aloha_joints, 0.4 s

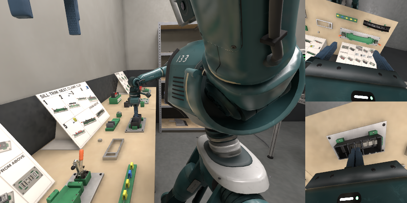R joints 95 88 -110 125 -99 78 -141, 324 -371 66, 0 0 -100, 0 100 0, 2. L joints 140 44 -96 94 130 -115 58, 359 211 456, 0 0 -100, 0 100 0, 110. Torso joints 420. Base. Camera 193 468 386, 3 -96 -27, -100 -2 -2
[2.451, 0.762, -1.681, 1.642, 2.277, -2.001, 1.006, 1.00, 1.666, 1.527, -1.927, 2.186, -1.720, 1.354, -2.467, 0.02, 0.420, 0.000, 0.000, 0.000]

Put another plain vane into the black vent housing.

[2.452, 0.762, -1.681, 1.642, 2.277, -2.001, 1.006, 1.00, 1.659, 1.524, -1.931, 2.183, -1.726, 1.345, -2.465, 0.03, 0.420, 0.000, 0.000, 0.000]
